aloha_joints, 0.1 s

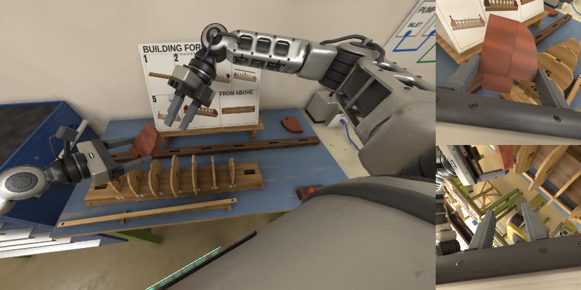R joints 83 43 -81 97 -50 73 -152, 401 -54 249, -32 68 -66, 18 -64 -75, 40. L joints 49 59 -70 114 106 -23 -49, 437 69 165, 33 -86 -39, -94 -32 -7, 81. Torso joints 486. Base. Head -25 52. Camera 108 -32 505, 56 -26 -78, -43 -91 0
[0.858, 1.022, -1.227, 1.994, 1.844, -0.395, -0.863, 0.74, 1.446, 0.758, -1.421, 1.689, -0.875, 1.268, -2.650, 0.36, 0.486, 0.000, 0.000, 0.000, -0.439, 0.899]

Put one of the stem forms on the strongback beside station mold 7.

[0.723, 0.969, -1.091, 2.026, 2.049, -0.511, -1.231, 0.65, 1.446, 0.760, -1.421, 1.690, -0.876, 1.267, -2.648, 0.36, 0.486, 0.000, 0.000, 0.000, -0.438, 0.899]
